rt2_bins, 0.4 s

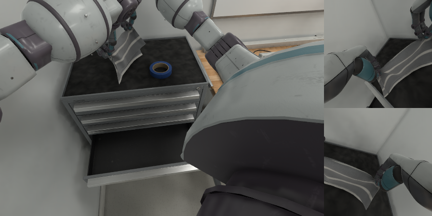R 748 -650 1126, 3 0 -100, 97 25 3, 0, tips 22 55 150, 29 70 154, 6 65 152. L 659 -436 1123, 5 -5 -100, -98 -20 -4, 0, tips 25 -57 150, 30 -74 156, 5 -63 152. Camera 106 -62 1518, 38 -52 -77, -80 -60 0

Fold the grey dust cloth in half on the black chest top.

0 127 128 128 128 128 128 255 128 128 128 128 128 128 128 128 128 127 128 128 128 128 128 255 128 128 128 128 128 128 128 128 128
